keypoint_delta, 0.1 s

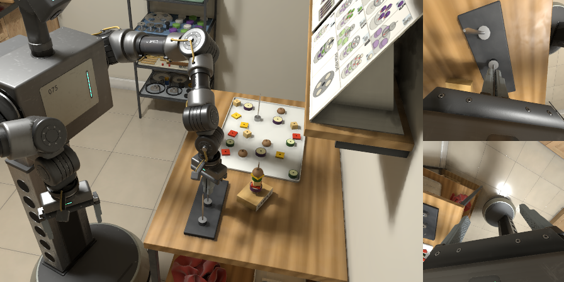R -323 830 667, 0 100 0, -89 0 -45, 110. L 16 966 931, 0 100 0, -76 0 65, 4. Base. Camera 1053, 2 63 77, 100 -3 0

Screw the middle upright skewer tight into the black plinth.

R500500500 L500499500513500503487500496 B500500500
